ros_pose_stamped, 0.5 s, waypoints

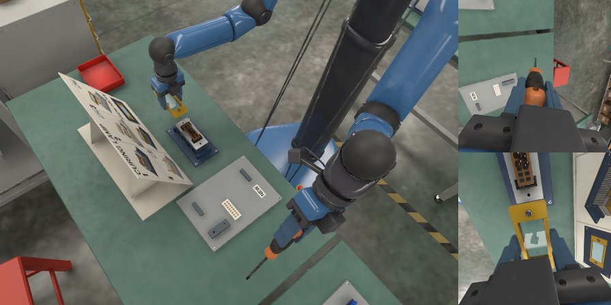R 516 -266 932, 0 0 -100, 100 -4 0, 50. L 629 319 1209, 50 0 -87, 83 -29 47, 31. Base. Camera 844 347 1824, -35 -34 -88, -76 65 5
right_pose: {position: {x: 0.5158, y: -0.2664, z: 0.9316}, orientation: {x: -0.720, y: -0.694, z: 0.001, w: 0.002}}
right_gripper: {position: 0.0496}
left_pose: {position: {x: 0.6289, y: 0.3192, z: 1.2094}, orientation: {x: 0.777, y: 0.575, z: 0.207, w: 0.151}}
left_gripper: {position: 0.0309}
base: {forward: 0.0000, left: 0.0000, turn_left: 0.000}

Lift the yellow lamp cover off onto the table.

right_pose: {position: {x: 0.5134, y: -0.3194, z: 0.9190}, orientation: {x: -0.721, y: -0.693, z: 0.001, w: 0.000}}
right_gripper: {position: 0.0447}
left_pose: {position: {x: 0.6286, y: 0.3192, z: 1.2098}, orientation: {x: 0.777, y: 0.575, z: 0.207, w: 0.151}}
left_gripper: {position: 0.0005}
base: {forward: 0.0001, left: -0.0001, turn_left: 0.000}
